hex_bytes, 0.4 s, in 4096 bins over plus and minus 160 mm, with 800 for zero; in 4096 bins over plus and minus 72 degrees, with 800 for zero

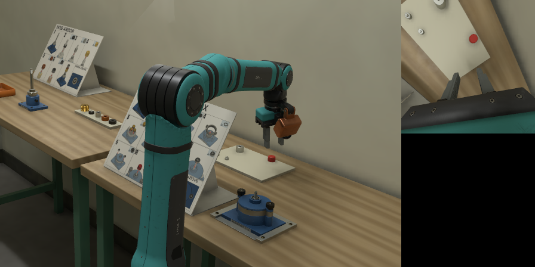R 261 587 1617, 8 99 13, 92 -13 37, 40. Base. Camera 696, 2 33 94, 100 -5 0

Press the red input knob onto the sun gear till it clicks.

A8C9959EB897795759A3B800800800
